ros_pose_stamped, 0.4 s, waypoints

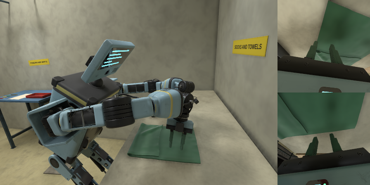R 572 -121 908, -15 -28 -95, 99 2 -16, 37. L 573 133 909, -25 -10 -96, 12 -99 7, 37. Base. Camera 595 -671 1326, -29 92 -28, 96 28 -9
right_pose: {position: {x: 0.5721, y: -0.1214, z: 0.9075}, orientation: {x: 0.682, y: 0.713, z: -0.156, w: 0.043}}
right_gripper: {position: 0.0372}
left_pose: {position: {x: 0.5730, y: 0.1332, z: 0.9086}, orientation: {x: 0.989, y: 0.054, z: -0.129, w: 0.043}}
left_gripper: {position: 0.0371}
base: {forward: 0.0000, left: 0.0000, turn_left: 0.000}

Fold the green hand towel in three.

right_pose: {position: {x: 0.6145, y: -0.1240, z: 0.9046}, orientation: {x: 0.691, y: 0.717, z: -0.087, w: 0.026}}
left_pose: {position: {x: 0.6115, y: 0.1316, z: 0.9050}, orientation: {x: 0.949, y: -0.306, z: -0.075, w: 0.026}}
base: {forward: 0.0001, left: 0.0001, turn_left: 0.000}
